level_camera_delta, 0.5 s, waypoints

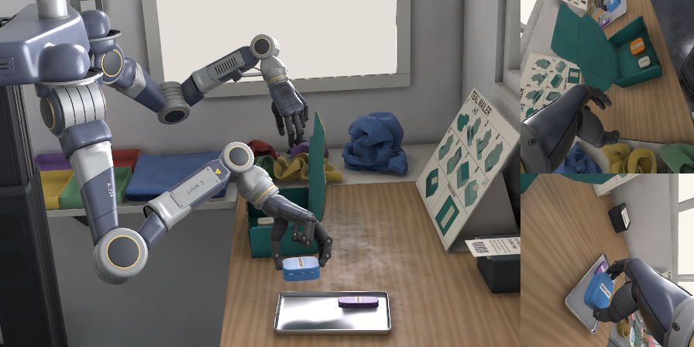R 35 721 1444, 3 88 -47, 100 0 7, 68, tips 15 5 124, 24 89 125, 6 89 125, -10 42 56, -22 42 51. L 33 639 2008, 5 98 19, -43 -15 89, 51, tips 15 -13 124, 24 -80 125, 6 -80 125, -10 -40 67, -22 -39 59. Base. Camera 810, -2 34 94, 100 6 0

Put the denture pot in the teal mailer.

R495485535500457500485t500515500i499493500m500491499r500500500l500500501 L500500500500500500501t499501500i500501500m500500500r500500500l501500500 B500501500
